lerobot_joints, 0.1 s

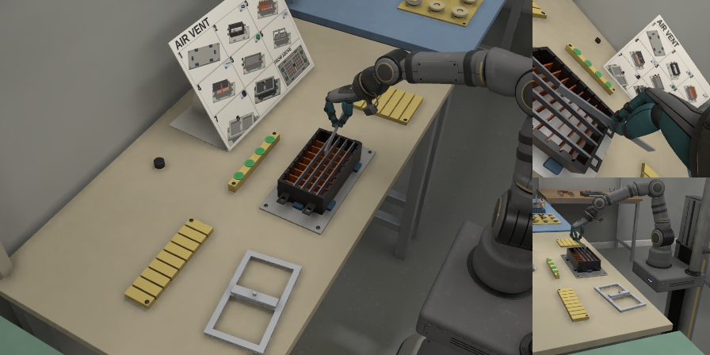R joints 79 14 65 107 -4 29 -15, 510 -114 969, 2 0 -100, 100 -1 2, 0, tips 12 32 104, 19 43 106, 6 46 105. Torso joints 474. Base. Camera 75 924 1922, 36 -60 -71, -86 -50 -2
{"j1.pos": 78.9, "j2.pos": 14.3, "j3.pos": 65.3, "j4.pos": 107.4, "j5.pos": -4.1, "j6.pos": 29.4, "j7.pos": -15.2, "grip.pos": 0, "thumb_x.pos": 12.0, "thumb_y.pos": 32.1, "thumb_z.pos": 104.4, "index_x.pos": 19.3, "index_y.pos": 42.7, "index_z.pos": 105.6, "middle_x.pos": 5.6, "middle_y.pos": 45.5, "middle_z.pos": 104.7, "t1.pos": 473.7, "forward.pos": 0.0, "left.pos": 0.0, "turn_left.pos": 0.0}

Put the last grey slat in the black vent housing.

{"j1.pos": 63.4, "j2.pos": 12.5, "j3.pos": 58.9, "j4.pos": 106.7, "j5.pos": -11.5, "j6.pos": 28.1, "j7.pos": -0.3, "grip.pos": 1, "thumb_x.pos": 13.5, "thumb_y.pos": 37.6, "thumb_z.pos": 102.8, "index_x.pos": 19.2, "index_y.pos": 42.6, "index_z.pos": 104.9, "middle_x.pos": 5.4, "middle_y.pos": 43.8, "middle_z.pos": 103.9, "t1.pos": 473.7, "forward.pos": -0.1, "left.pos": 0.0, "turn_left.pos": 0.0}
